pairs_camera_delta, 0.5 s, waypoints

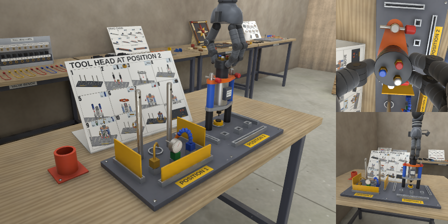R 186 -179 883, 0 93 37, 66 28 -69, 47, tips 0 -35 176, 15 34 178, -15 34 178. Base. Camera 1213, 0 -93 -36

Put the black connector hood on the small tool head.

position x=-1 y=+14 z=+6 rotation rx=+0.0 ry=+0.0 rz=+0.1 grip=-15 thumb thumb_x=+0 thumb_y=+12 thumb_z=-3 index index_x=+0 index_y=-9 index_z=-2 middle middle_x=+0 middle_y=-9 middle_z=-2 | base forward=+0 left=+0 turn_left=+0.0
